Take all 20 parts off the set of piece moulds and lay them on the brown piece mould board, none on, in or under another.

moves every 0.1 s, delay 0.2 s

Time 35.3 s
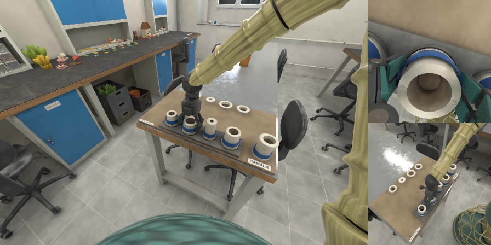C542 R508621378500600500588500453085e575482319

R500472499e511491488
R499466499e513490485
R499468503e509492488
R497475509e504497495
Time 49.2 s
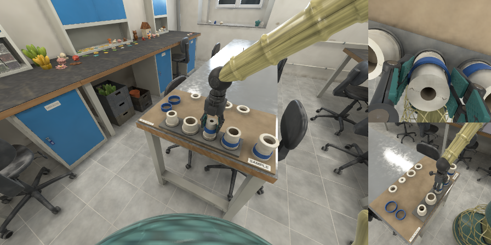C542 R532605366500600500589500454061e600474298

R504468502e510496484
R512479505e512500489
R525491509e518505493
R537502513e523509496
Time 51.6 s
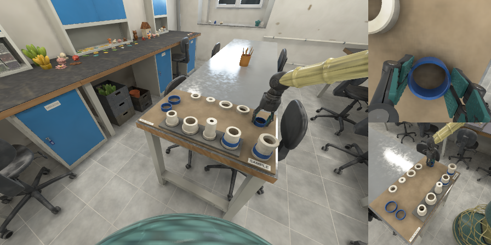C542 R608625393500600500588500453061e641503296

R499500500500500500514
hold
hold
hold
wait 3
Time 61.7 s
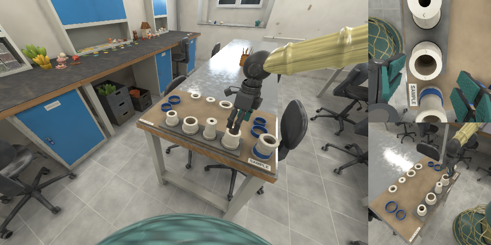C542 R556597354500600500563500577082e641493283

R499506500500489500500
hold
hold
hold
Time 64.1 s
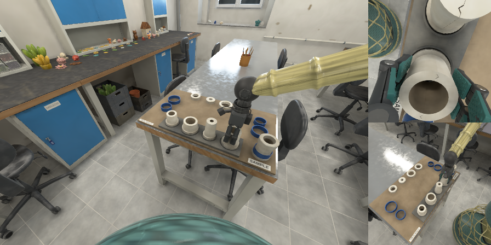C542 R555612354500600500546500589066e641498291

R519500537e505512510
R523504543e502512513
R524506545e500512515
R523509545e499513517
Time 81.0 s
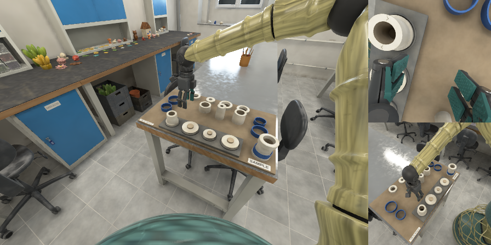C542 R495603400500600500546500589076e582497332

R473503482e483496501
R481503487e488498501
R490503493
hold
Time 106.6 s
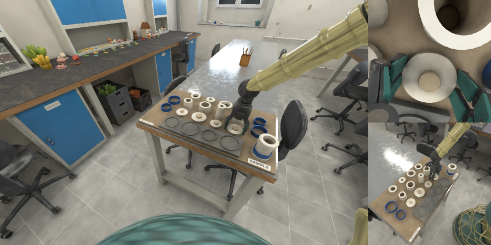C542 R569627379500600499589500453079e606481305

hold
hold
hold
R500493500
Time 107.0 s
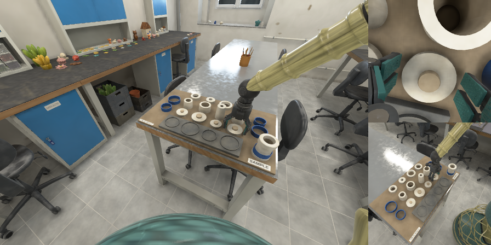C542 R569627379500600499589500454093e606481305

R500481501
R503470507
R508464516e511496485
R514467526500500500489e513502492
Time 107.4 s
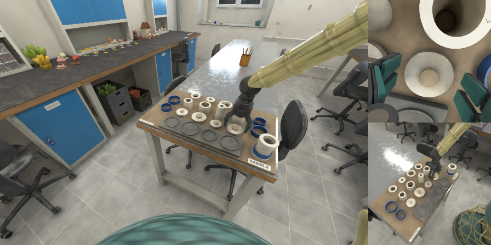C542 R569620380500600500589500454093e607479301

R520475536e511508503
R521485540e508513513
R520495540e506516518
R517501532e503515518
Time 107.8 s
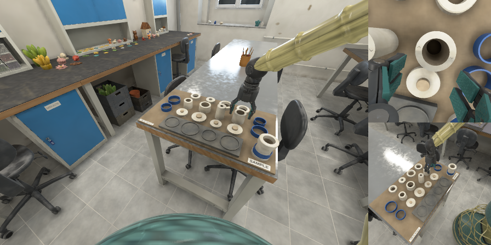C542 R578608396500600499589500454082e612482301

R512505521e501512514
R506506512e500507508
Re500503503
hold
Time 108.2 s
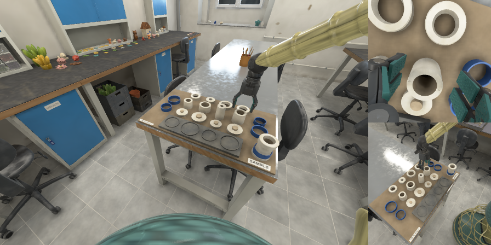C542 R582610405500600499589500453082e613488307

hold
hold
R499510500
R499519499
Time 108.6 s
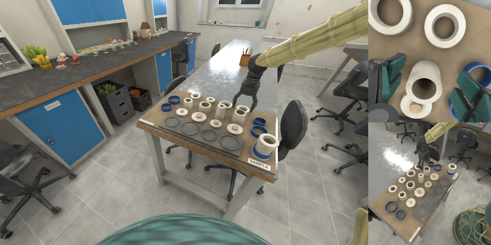C542 R583610405500600500589500453082e613488307

R500522499
R500519500
R500514499
R500509500
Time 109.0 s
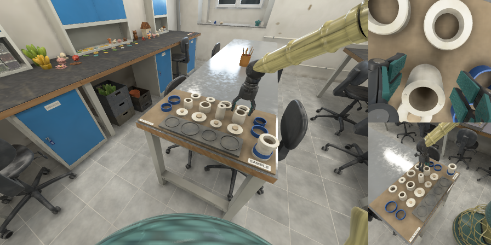C542 R582619405500600500588500453082e612490311

R500504500
hold
hold
R499499500500500500475
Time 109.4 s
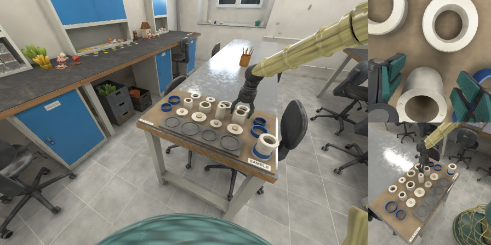C542 R583621405500600500588500453082e612491312

hold
R500500500
hold
hold
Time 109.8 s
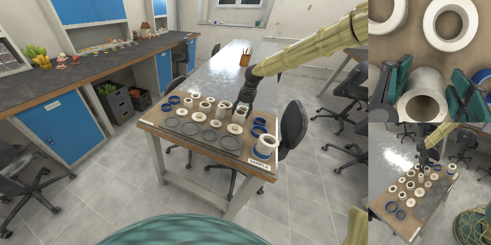C542 R583621405500600500588500453064e612491312

hold
R501498502500500500490
R502497505e503503501
R504497509e504505503
R506499512e502506505
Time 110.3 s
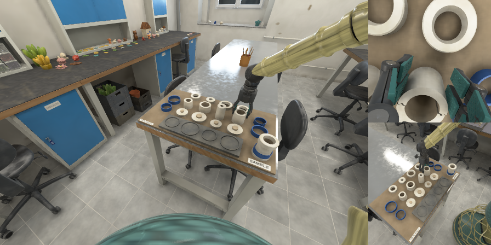C542 R583621406500600500589500453063e613492313

R505501509e501505505
R502503504e500503503
Re500501501
hold
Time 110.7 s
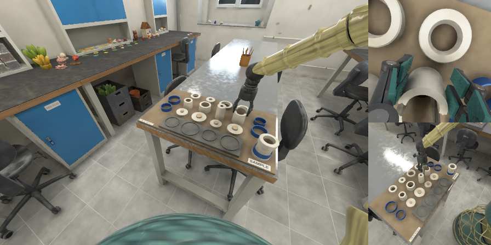C542 R585621409500600499588500453063e613494315

hold
R500500500500500500514
hold
hold
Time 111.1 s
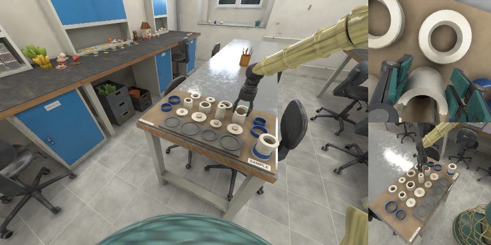C542 R585621410500600499588500453077e613494315

hold
R499493500
R499480500
R499469500
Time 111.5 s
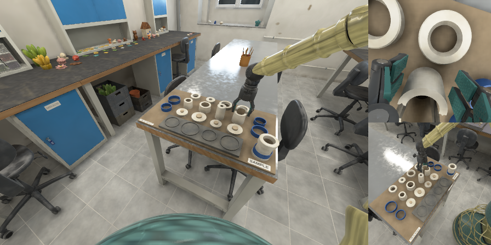C542 R585619409500600499588500453078e613494314

R499465499e502488486
R495470500e500490489
R488479501e494492495
R475487504500500500488e485493502
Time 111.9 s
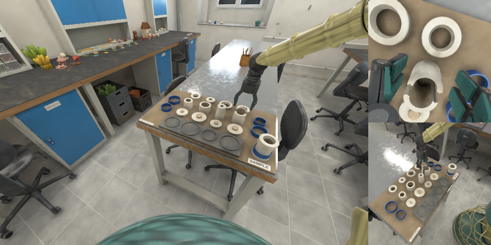C542 R584607410500600500588500453078e613489309

R461491505e477494509
R453495506e473495512
R454498506e473497513
R463502505e478499512
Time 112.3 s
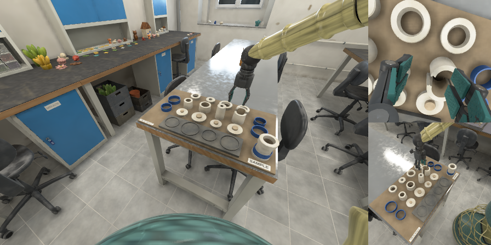C542 R567603412500600500589500453066e604486312

R475505503e485501509
R486505502e492502506
Re498501502
hold
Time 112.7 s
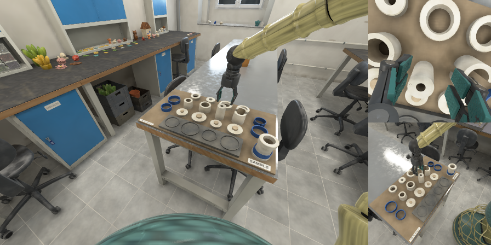C542 R557604413500600500588500453066e596486316

hold
hold
R499510500
R499520500
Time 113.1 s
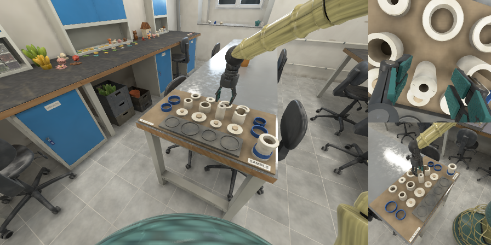C542 R557604413500600500588500453066e597486316

R499523500
R500520500
R500515499e501506506
R500510499e501505504
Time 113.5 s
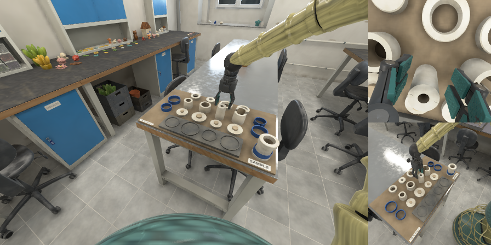C542 R557613413500600500588500453066e595489320

R500505500e500503502
Re500501501
R499499499500500500475
hold
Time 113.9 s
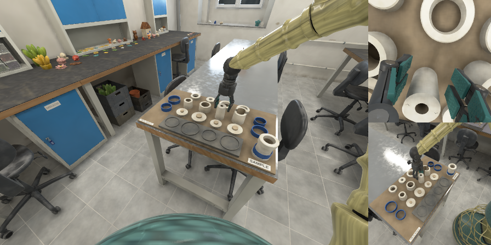C542 R557616413500600500589500453066e596490321

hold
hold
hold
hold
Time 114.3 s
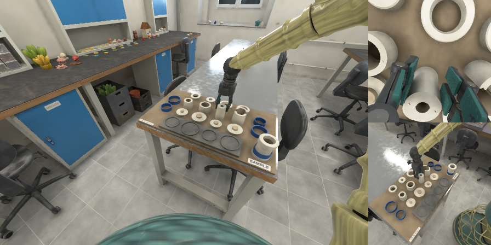C542 R557616413500600500589500453047e596490321

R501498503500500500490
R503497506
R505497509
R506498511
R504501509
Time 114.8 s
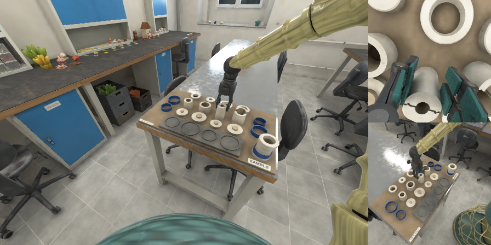C542 R558615415500600500588500453047e596491321

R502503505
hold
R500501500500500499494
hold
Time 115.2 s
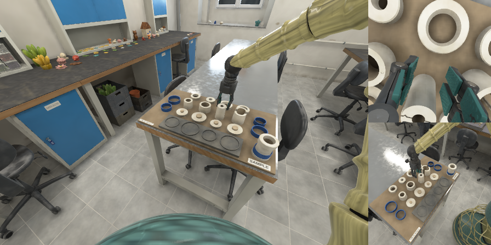C542 R560616418499600499588500453040e596493323

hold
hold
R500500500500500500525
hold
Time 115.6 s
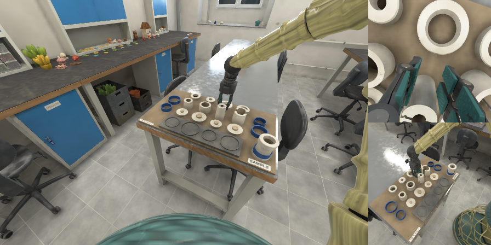C542 R560616418500600499588499453040e595493323

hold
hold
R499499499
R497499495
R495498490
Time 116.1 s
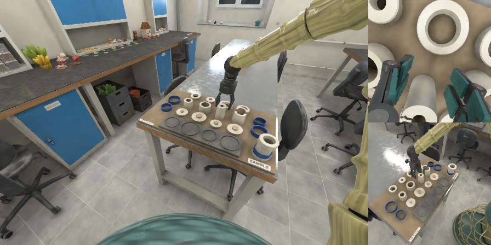C542 R560616418500600499588499453062e595493323

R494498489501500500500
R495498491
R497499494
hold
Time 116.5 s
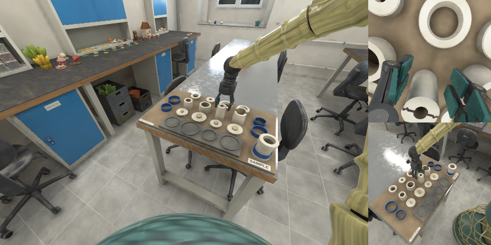C542 R558616414500600500588500453062e595490321

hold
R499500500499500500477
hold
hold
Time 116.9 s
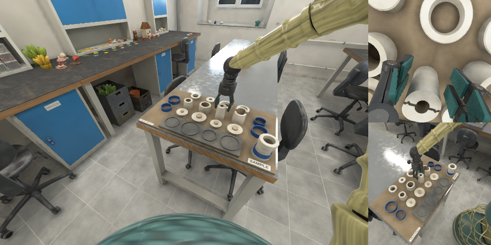C542 R557616413500600500588500453062e595490321

hold
hold
hold
R501498502
R503496505
